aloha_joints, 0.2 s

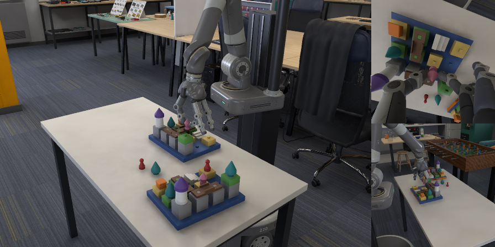R joints 0 7 38 130 -24 44 -86, 405 235 122, 14 3 -99, -52 85 -5, 22, tips 0 -25 175, 30 100 174, 0 21 178, -30 102 174. Torso joints 630. Base. Camera 854 1399 684, -32 -85 -42, -94 35 0
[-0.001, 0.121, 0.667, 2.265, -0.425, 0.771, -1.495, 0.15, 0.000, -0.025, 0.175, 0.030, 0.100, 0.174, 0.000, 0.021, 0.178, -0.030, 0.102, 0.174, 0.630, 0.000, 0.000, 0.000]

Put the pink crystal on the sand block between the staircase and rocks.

[-0.016, 0.153, 0.657, 2.288, -0.451, 0.726, -1.445, 0.05, 0.000, -0.018, 0.173, 0.030, 0.100, 0.174, 0.000, 0.010, 0.174, -0.030, 0.108, 0.169, 0.630, 0.000, 0.000, 0.000]
